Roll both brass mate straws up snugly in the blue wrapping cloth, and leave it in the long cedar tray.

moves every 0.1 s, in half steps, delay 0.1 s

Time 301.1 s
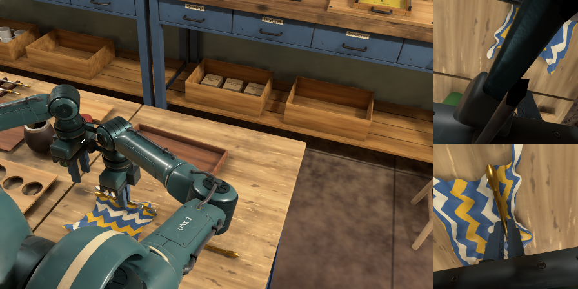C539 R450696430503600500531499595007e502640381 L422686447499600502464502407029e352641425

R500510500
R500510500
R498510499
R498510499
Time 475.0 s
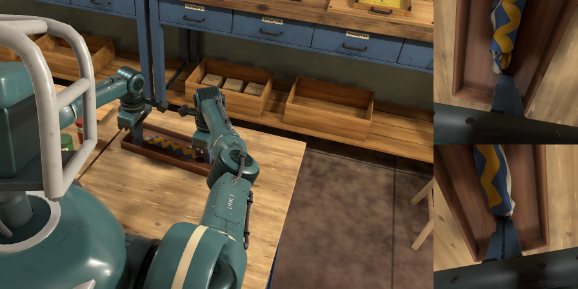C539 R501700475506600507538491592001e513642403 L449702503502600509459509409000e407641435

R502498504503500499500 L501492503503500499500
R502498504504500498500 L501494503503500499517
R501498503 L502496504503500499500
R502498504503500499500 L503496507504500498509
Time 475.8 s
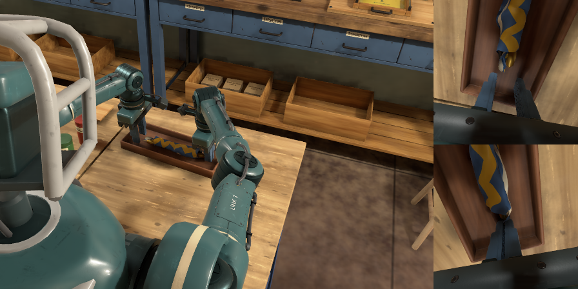C539 R502699476508599512538486592001e515642403 L449700504503599512459513410027e405641435

hold
hold
hold
L502504501500502500497
L503506502498504499494
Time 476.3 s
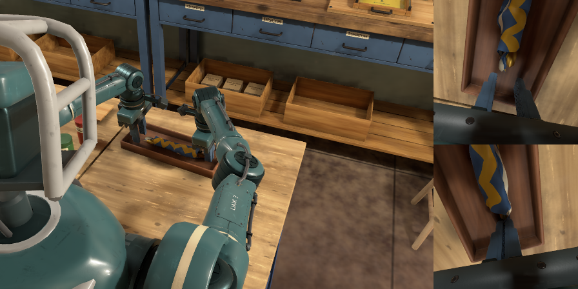C539 R502699476508599512538486592001e516642402 L449700504503599513459513410027e405641435

L505508503
L505506503500502500497
L503506502
L502504504500500500496
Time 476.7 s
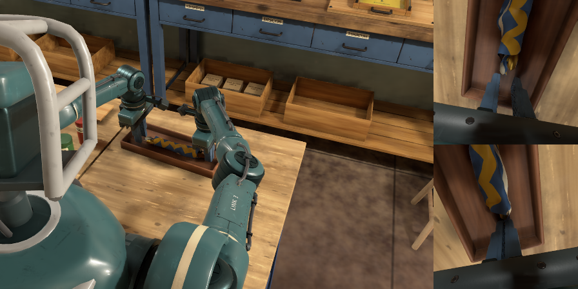C539 R502699476508599512538486592001e516642402 L450701505504599512457512411018e408641435

L502506504
L502506504
hold
hold
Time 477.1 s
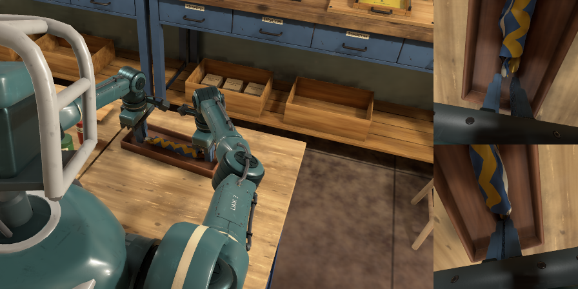C539 R502699476508599512538486592001e516642402 L451703506504599512457512411015e411640434

hold
L500500500499500502503
L501500498499500502496
L502500497
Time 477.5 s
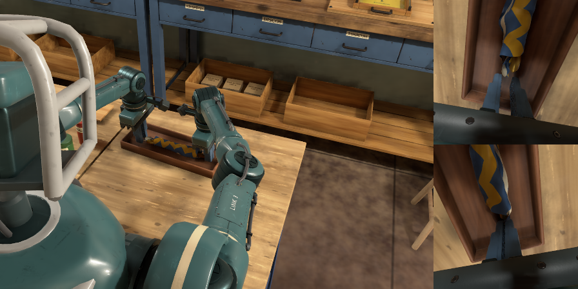C539 R502699476508599512538486592001e516642402 L451703506503599511457512411014e412640434

L498502499500500500494
L498502499500500500504
L499500497500500500505
hold
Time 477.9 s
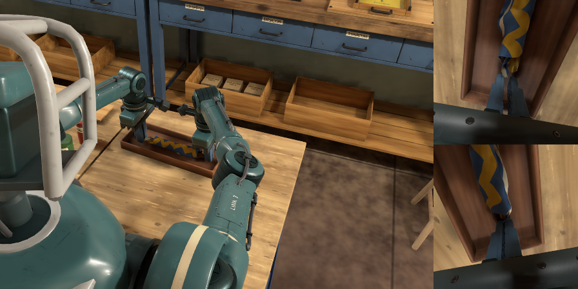C539 R502699476508599512538486592001e516642402 L451703505503599511457512411008e412640434

L498500499
hold
L498500499499500502497
hold
